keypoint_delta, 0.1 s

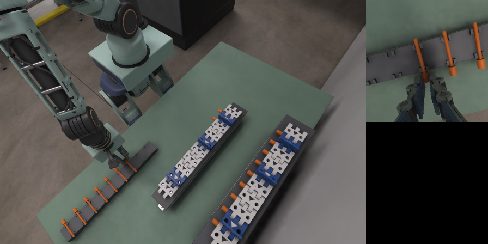R -275 666 211, 0 100 0, -66 0 -75, 10. Base. Camera 708, -7 88 47, 100 8 0

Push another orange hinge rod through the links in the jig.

R502490501494500493506500507 B500500500
